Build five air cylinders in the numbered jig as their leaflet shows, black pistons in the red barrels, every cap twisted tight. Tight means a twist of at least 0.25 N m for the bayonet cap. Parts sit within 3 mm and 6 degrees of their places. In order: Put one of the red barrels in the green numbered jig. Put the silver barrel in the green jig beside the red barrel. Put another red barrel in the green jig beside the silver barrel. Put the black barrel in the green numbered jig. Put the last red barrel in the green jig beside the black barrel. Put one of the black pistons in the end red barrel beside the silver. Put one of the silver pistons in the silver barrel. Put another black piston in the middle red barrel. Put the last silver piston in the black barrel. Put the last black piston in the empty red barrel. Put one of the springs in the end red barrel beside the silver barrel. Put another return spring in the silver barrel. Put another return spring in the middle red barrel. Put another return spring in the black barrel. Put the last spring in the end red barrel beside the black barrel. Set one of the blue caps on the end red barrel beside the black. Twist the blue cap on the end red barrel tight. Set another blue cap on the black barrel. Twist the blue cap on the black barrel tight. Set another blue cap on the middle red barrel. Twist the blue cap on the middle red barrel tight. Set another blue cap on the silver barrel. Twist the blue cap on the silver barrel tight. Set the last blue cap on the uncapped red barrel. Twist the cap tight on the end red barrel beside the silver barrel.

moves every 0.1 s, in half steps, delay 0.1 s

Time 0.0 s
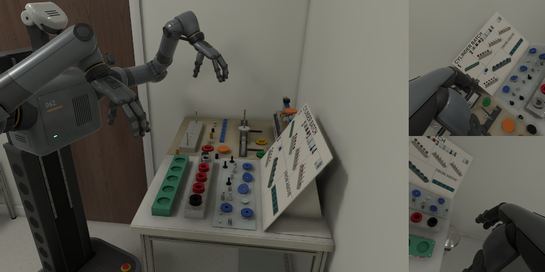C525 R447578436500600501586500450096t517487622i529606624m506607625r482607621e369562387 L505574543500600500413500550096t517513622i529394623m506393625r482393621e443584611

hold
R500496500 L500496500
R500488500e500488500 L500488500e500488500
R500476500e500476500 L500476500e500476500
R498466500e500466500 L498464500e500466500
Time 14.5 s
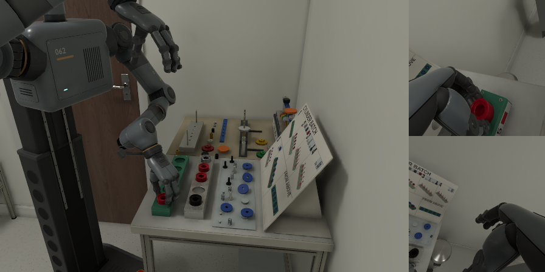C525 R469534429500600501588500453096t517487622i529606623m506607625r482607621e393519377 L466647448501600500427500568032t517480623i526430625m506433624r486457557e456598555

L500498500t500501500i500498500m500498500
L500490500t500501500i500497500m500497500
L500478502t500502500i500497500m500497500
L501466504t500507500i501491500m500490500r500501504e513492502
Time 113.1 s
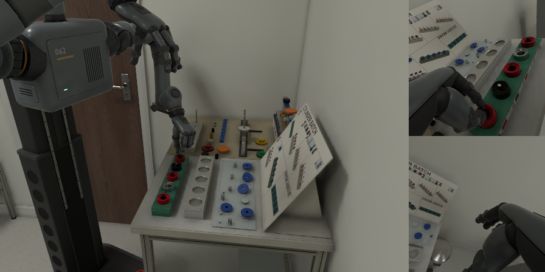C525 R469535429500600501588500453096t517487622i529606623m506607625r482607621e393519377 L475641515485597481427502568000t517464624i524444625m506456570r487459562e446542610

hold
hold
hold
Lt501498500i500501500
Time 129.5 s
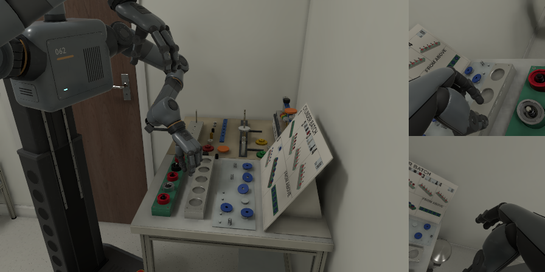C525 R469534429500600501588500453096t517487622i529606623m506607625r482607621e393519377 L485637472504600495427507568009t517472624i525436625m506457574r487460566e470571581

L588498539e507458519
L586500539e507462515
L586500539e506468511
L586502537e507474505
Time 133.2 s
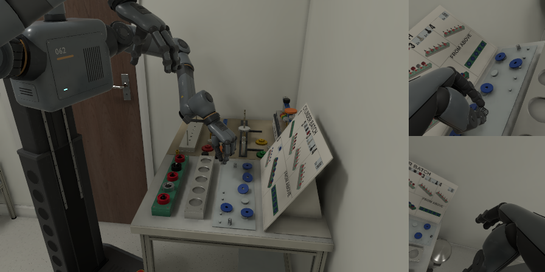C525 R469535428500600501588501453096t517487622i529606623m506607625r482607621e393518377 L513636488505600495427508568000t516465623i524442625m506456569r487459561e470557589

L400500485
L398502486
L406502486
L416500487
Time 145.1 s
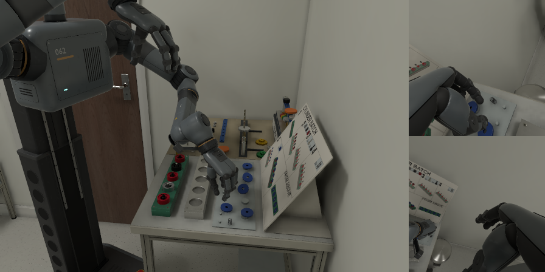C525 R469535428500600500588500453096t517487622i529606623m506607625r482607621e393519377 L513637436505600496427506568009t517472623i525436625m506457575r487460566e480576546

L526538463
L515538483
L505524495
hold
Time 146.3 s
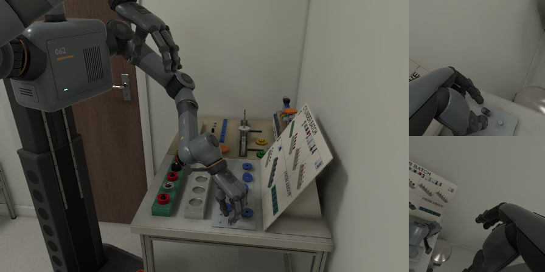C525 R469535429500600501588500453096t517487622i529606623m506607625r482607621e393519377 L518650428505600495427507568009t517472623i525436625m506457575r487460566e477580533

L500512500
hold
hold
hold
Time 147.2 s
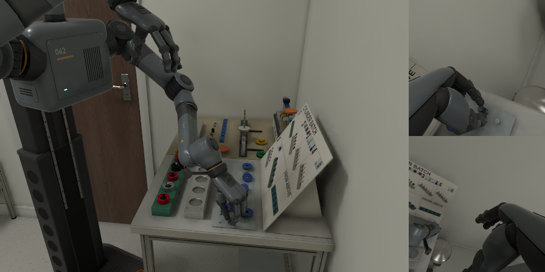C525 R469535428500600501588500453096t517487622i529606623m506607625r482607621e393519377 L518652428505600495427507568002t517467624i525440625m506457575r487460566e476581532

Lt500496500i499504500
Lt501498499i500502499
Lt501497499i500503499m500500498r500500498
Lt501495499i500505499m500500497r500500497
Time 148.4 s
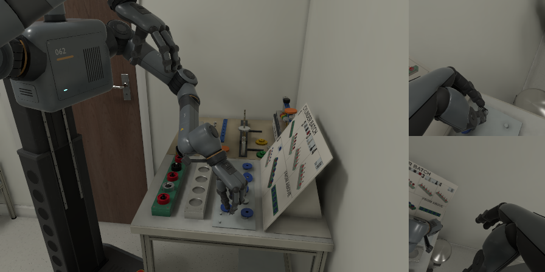C525 R469535428500600501588500453096t517487622i529606623m506607625r482607621e393519377 L517643429505600495427507568000t516465624i524442625m506457570r487460562e479577536

L467474577
L459494591
L458502593e486492594
L457502591e484484590
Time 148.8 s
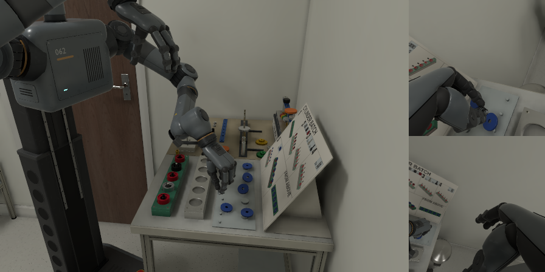C525 R469534429500600501588500453096t517487622i529606623m506607625r482607621e393519377 L510635446505600495427507568000t516465624i524442625m506457570r487460562e480576553

L457504591
L457504591
L458502593
L458502593
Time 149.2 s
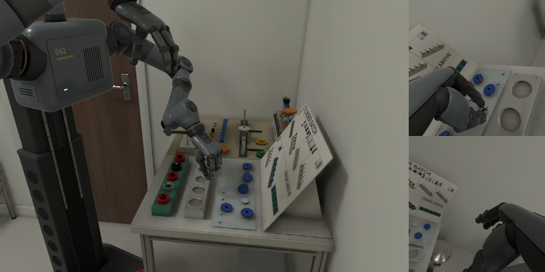C525 R469535428500600501588501453096t517487622i529606623m506607625r482607621e393519377 L502636464505600495427507568000t516465624i524442625m506457570r487460562e475573573

L458502593
L459502591e463448576
L459502591e462440570
L459502591e459436564
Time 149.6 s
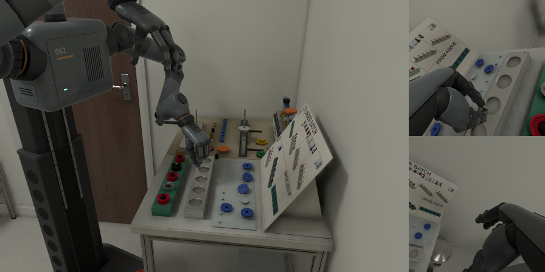C525 R469534429500600501588500453096t517487622i529606623m506607625r482607621e393519377 L492635487505600495427507568000t516465624i524442625m506457570r487460562e466564591

L459502591
L462502584
L465502575
L472502562
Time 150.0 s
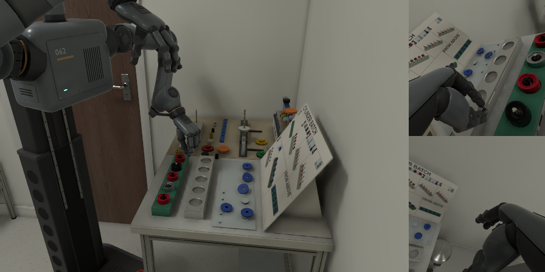C525 R469534429500600501588500453096t517487622i529606623m506607625r482607621e393519377 L483636506505600495427507568000t516465624i524442625m506457570r487460562e457549603

L478500547
L487500529
L494502513
hold
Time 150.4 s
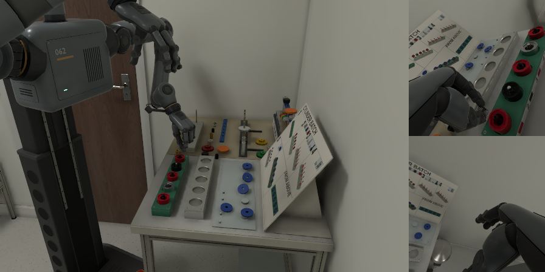C525 R469535429500600501588500453096t517487622i529606623m506607625r482607621e393519377 L479636515504600495427507568000t516465624i524442625m506457570r487460562e452538607

hold
hold
L490506500
L481512497
L486514499
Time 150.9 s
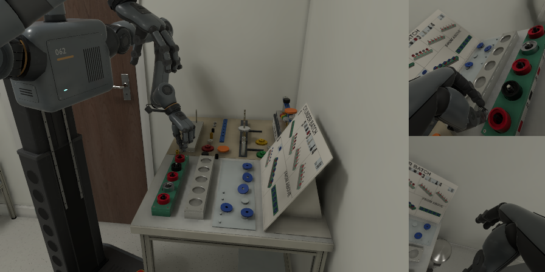C525 R469535428500600501588500453096t517487622i529606623m506607625r482607621e393519377 L478636515504600495427506568000t516465624i524442625m506457570r487460562e452538607

L494514499
L500514500
L500514500
L500516500
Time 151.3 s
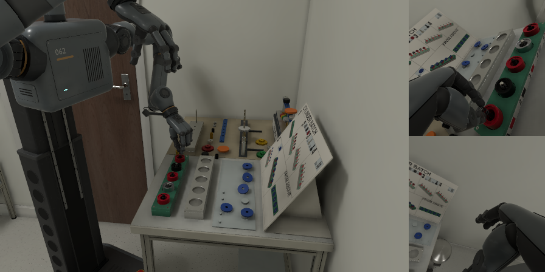C525 R469534429500600501588500453096t517487622i529606623m506607625r482607621e393519377 L476639515504600495427507568000t516465624i524442625m506457570r487460562e451542607

L500516500
hold
hold
L500500500
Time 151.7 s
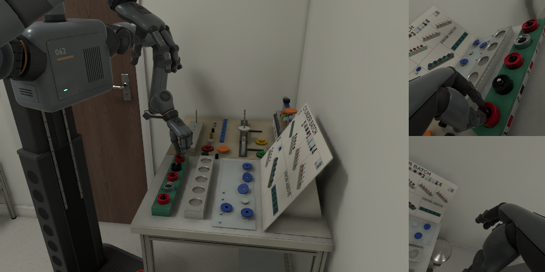C525 R469535429500600501588500453096t517487622i529606623m506607625r482607621e393519377 L476642515504600495427506568000t516465624i524442625m506457570r487460562e451545607

hold
Lt502497499m500500499r500499500
L500498500t501499500i500501500
L500496500t500501500i500499500m500500501r500501500
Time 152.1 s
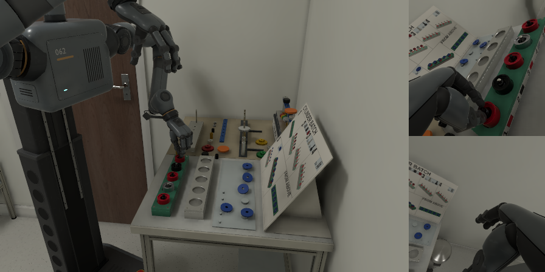C525 R469535429500600501588500453096t517487622i529606623m506607625r482607621e393519377 L476642515504600495427506568000t516465624i524442625m506457570r487460562e451545607

L500496500i500499500m500500501r500501500
L500496500t499502500i500498500
L500488500t500502500i500497500
L500478500t500505500i500495500r500500501
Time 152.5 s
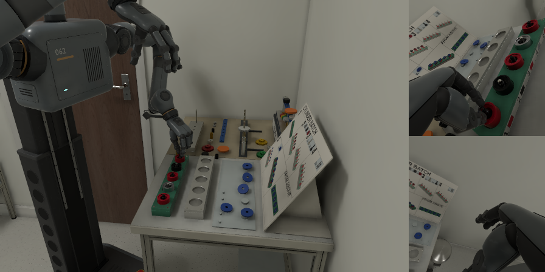C525 R469535429500600501588500453096t517487622i529606623m506607625r482607621e393519377 L476642515504600495427506568002t516466624i525440626m506457570r487460562e451545608

L498458500t500505499i500496499m500500502r500500503
L498446500m500500503r500500504
L498462500t501502500m500500504
hold
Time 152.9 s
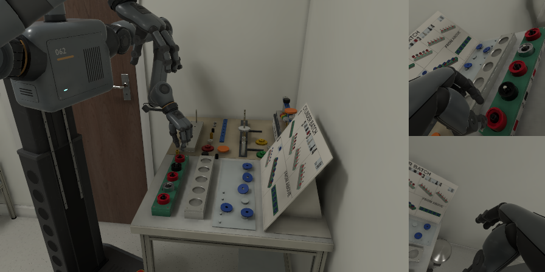C525 R469535429500600501588500453096t517487622i529606623m506607625r482607621e393519377 L476633515504600495427507568009t516471623i525436625m506457572r487460564e452536607

Lt501500500r500500501
L502500500
hold
hold
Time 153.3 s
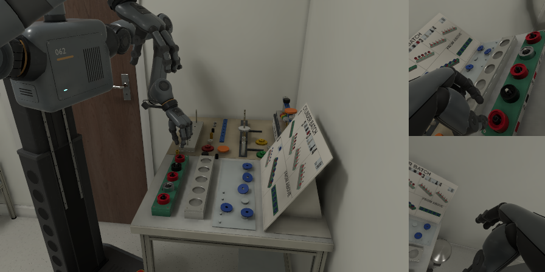C525 R469535429500600501588500453096t517487622i529606623m506607625r482607621e393519377 L476632515504600495427506568009t517472624i525435625m506457575r487460566e452534607

Lt500504501i501494502
Lt500517502i502481503
Lt500529501i503469501
Lt500533498i503468497
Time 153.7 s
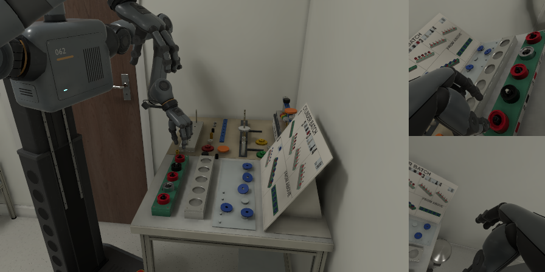C525 R469535428500600501588500453096t517487622i529606623m506607625r482607621e393519377 L476632515504600495427506568026t517482625i526422628m506457575r487460566e452534607

Lt500526496i502479496
hold
hold
hold
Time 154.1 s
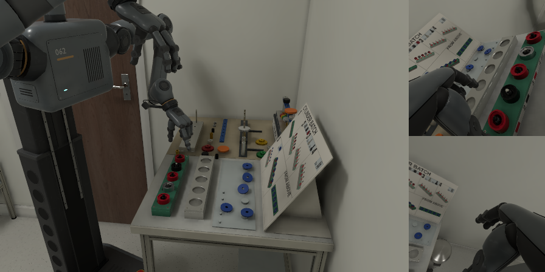C525 R469535429500600501588500453096t517487622i529606623m506607625r482607621e393519377 L476632515504600495427507568070t517512622i529395624m506457575r487460566e452534607

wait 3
L502500500t500497501
L520502498t500487502i499506501
L540502497t500483500i499511501
L560504493500494502500t500485496i499512501
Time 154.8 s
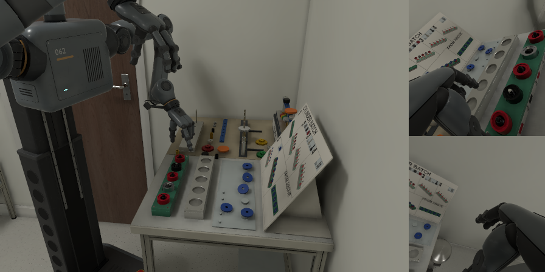C525 R469534429500600501588500453096t517487622i529606623m506607625r482607621e393519377 L479632515504600495427506568061t517505623i529399625m506457575r487460566e452534607

L577506490500486502500t500488489i499512495
L589506488500480502500t500489486i499511490e524534486
L599506488500478502500t500496493i499512485e529536481
L603508488502476502500t500497494i500504493e532542476
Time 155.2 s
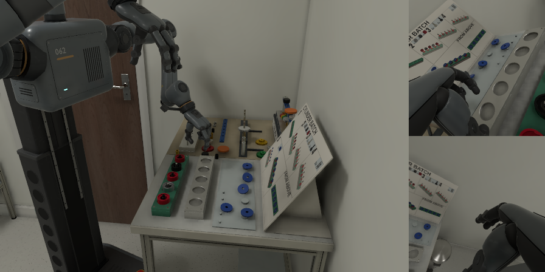C525 R469534429500600500588500453096t517487622i529606623m506607625r482607621e393518377 L497633512503600496420505559034t517487611i527417618m506457575r487460566e456539605

L604508490502476500500t500498498i500503494e534542472
L604506490502476500500t500496499i500501501m500500499r500500499
L601508488502476502500t500500499i500501497m500499500r500500501
L601510488500478502500
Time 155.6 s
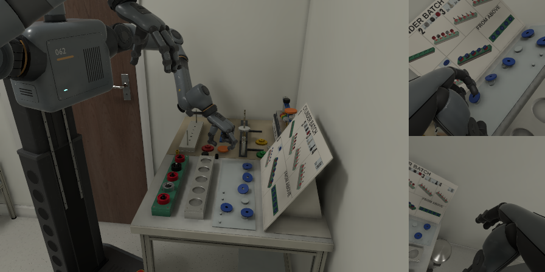C525 R469535428500600501588500453096t517487622i529606623m506607625r482607621e393519377 L517635510502600498411503546030t517485609i527421611m506457574r487460566e463548599

L598516489500478500500m500500501r500500501
L578534492502478500500
L554548494502482500500e521546456
L534550496502486500500
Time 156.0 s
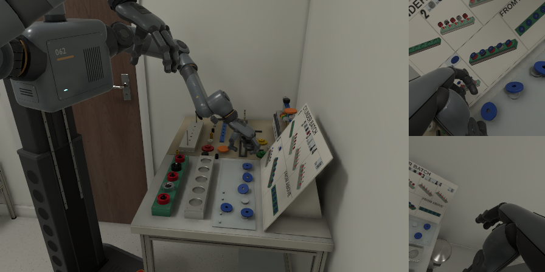C525 R469535428500600501588500453096t517487622i529606623m506607625r482607621e393519377 L538642508500600499404500529030t517485608i527422609m506456575r487460567e470558589

L518542499500488500500
L506524501
hold
hold
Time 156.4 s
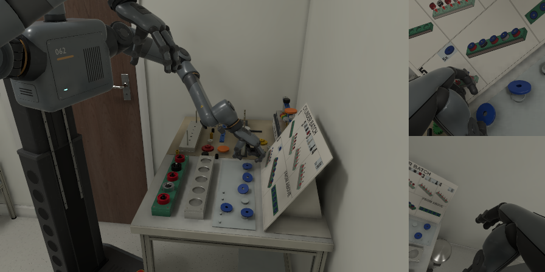C525 R469535428500600501588500453096t517487622i529606623m506607625r482607621e393519377 L542649507500600499403500523030t517485608i527422609m506456575r487460567e472565583

hold
hold
Le488522500
Le472546501
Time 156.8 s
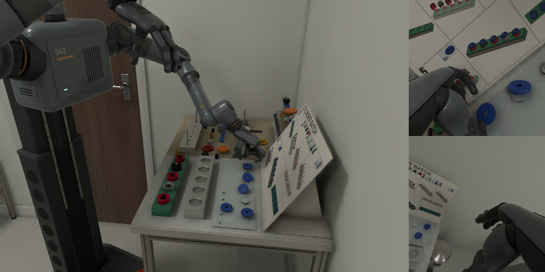C525 R469535428500600501588500453096t517487622i529606623m506607625r482607621e393519377 L542648507500600499403500523030t517485608i527422609m506456575r487460567e472565583

Le465558496
L500500500e462558493
Le461560487
L500500500e458560481
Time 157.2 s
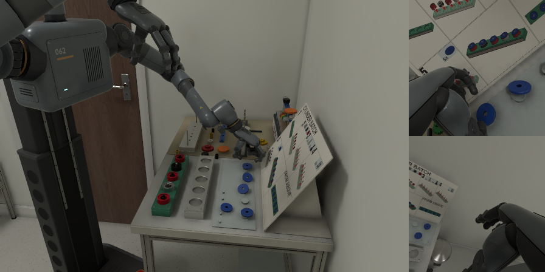C525 R469534429500600501588500453096t517487622i529606623m506607625r482607621e393519377 L542649507500600499403500523030t517485608i527422609m506456575r487460567e465576583

L500500500e455560476
Le456560467
L500500500e454558461
Le460548460
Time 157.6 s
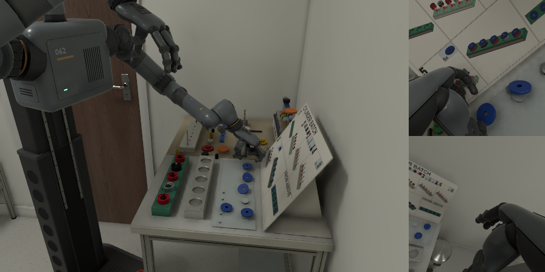C525 R469535429500600501588500453096t517487622i529606623m506607625r482607621e393519377 L542649507500600499403500523030t517485608i527422609m506456575r487460567e455589578

hold
hold
L500500502
hold
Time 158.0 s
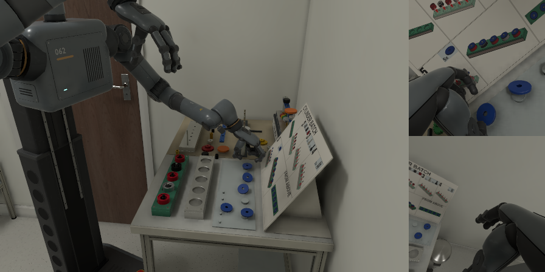C525 R469535428500600501588500453096t517487622i529606623m506607625r482607621e393519377 L542649507500600499403500522030t517485608i527422609m506456575r487460567e450595573

hold
L498506498t500495500i500505500
L498512498t500489500i499511500
L498514500502500500500t500488500i499512500
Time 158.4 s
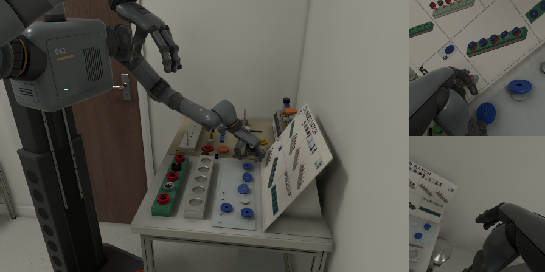C525 R469535429500600501588500453096t517487622i529606623m506607625r482607621e393519377 L542649507500600499403500522029t517485608i527423609m506456575r487460567e450595573

L500514500t500491500i500505500
L502514500i500505500
L500512500t500506499i500502499m500500499r500500499
L500510500t500506499i500502500m500500499
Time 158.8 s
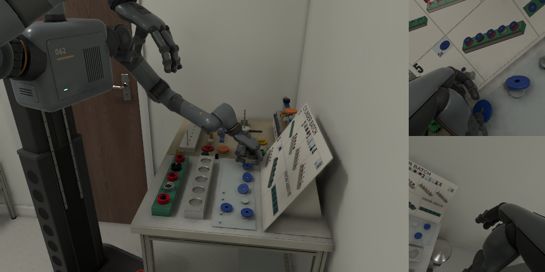C525 R469535429500600501588500453096t517487622i529606623m506607625r482607621e393519377 L542653507500600500403500522011t517472608i526434609m506456575r487460567e450596572

L500510500t500499500i500501501m500499500
L500510498t500497500m500500501
L500510500t500496500i500501500r500500501
L498510500t500500499i500501499
